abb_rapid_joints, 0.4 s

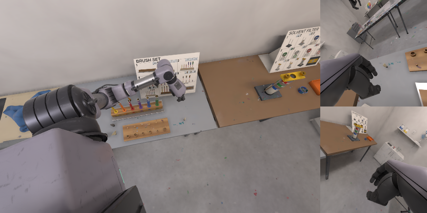R joints 6 17 135 15 -102 12, 440 -311 1120, 0 1 -100, 100 0 0, 24, tips 15 27 124, 22 66 125, 5 66 125, -11 40 66, -27 38 60. L joints 0 32 106 63 -81 -65, 434 331 948, 12 4 -99, -31 95 0, 26, tips 15 -27 124, 22 -67 125, 5 -67 125, -11 -40 66, -27 -38 59. Torso joints 597. Base. Head 64 68. Camera 185 51 1684, 16 34 -93, 90 -44 0
T_ROB_R: MoveAbsJ [6.3,16.8,134.6,15.0,-102.4,12.2], vmax, fine, tool0;
T_ROB_R: g_MoveTo 23.5;
T_ROB_R: Set_thumb [15.1,27.3,124.0];
T_ROB_R: Set_index [22.2,65.8,125.0];
T_ROB_R: Set_middle [5.0,65.9,125.1];
T_ROB_R: Set_ring [-11.3,39.8,65.5];
T_ROB_R: Set_little [-27.1,37.9,59.6];
T_ROB_L: MoveAbsJ [0.3,31.6,105.8,62.6,-80.8,-64.6], vmax, fine, tool0;
T_ROB_L: g_MoveTo 25.5;
T_ROB_L: Set_thumb [14.7,-26.6,124.2];
T_ROB_L: Set_index [22.3,-67.0,125.3];
T_ROB_L: Set_middle [5.0,-67.3,125.0];
T_ROB_L: Set_ring [-11.3,-39.8,65.7];
T_ROB_L: Set_little [-27.1,-37.8,59.5];
Set_torso [596.5];
Set_base [0.0,0.0,0.0];
Set_head [64.2,68.1];

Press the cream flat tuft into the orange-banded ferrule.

T_ROB_R: MoveAbsJ [6.3,16.8,134.6,15.2,-102.4,12.3], vmax, fine, tool0;
T_ROB_R: g_MoveTo 23.9;
T_ROB_R: Set_thumb [15.1,26.5,124.0];
T_ROB_R: Set_index [22.6,65.6,124.9];
T_ROB_R: Set_middle [5.0,66.4,125.0];
T_ROB_R: Set_ring [-11.4,39.7,65.2];
T_ROB_R: Set_little [-27.4,38.0,59.1];
T_ROB_L: MoveAbsJ [-1.3,8.9,102.7,35.4,-74.2,-56.8], vmax, fine, tool0;
T_ROB_L: g_MoveTo 25.7;
T_ROB_L: Set_thumb [14.8,-26.0,124.2];
T_ROB_L: Set_index [21.8,-67.0,125.3];
T_ROB_L: Set_middle [5.0,-67.6,125.0];
T_ROB_L: Set_ring [-11.5,-39.9,65.4];
T_ROB_L: Set_little [-27.5,-38.2,58.9];
